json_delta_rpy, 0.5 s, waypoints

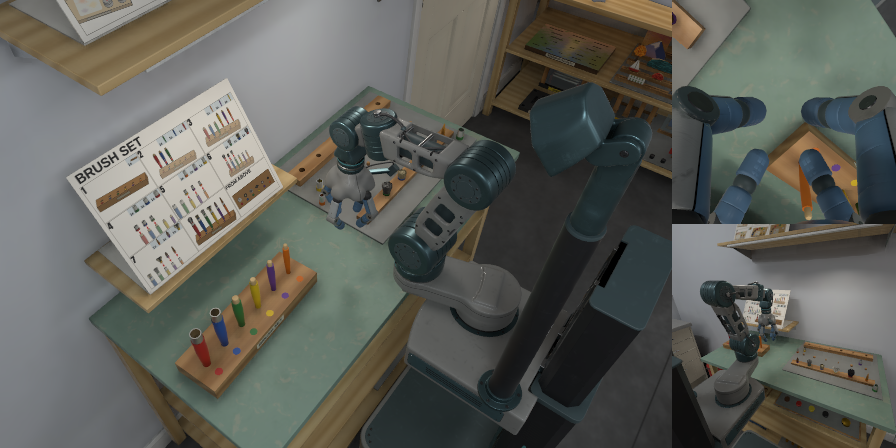R 420 38 196, 0 1 -100, -1 100 1, 47, tips 0 -33 157, 32 0 157, 0 33 157, -33 0 157. Base. Camera -86 751 1184, 39 -52 -76, -80 -60 0

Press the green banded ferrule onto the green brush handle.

{"arm": {"position": {"x": -12.2, "y": -202.6, "z": -20.0}, "rotation": {"roll": -0.7, "pitch": 0.1, "yaw": -26.4}, "thumb": {"thumb_x": 0.0, "thumb_y": 0.1, "thumb_z": 0.0}, "index": {"index_x": 0.2, "index_y": 0.0, "index_z": 0.1}, "middle": {"middle_x": 0.0, "middle_y": -0.1, "middle_z": -0.2}, "ring": {"ring_x": 0.1, "ring_y": 0.0, "ring_z": -0.2}}}
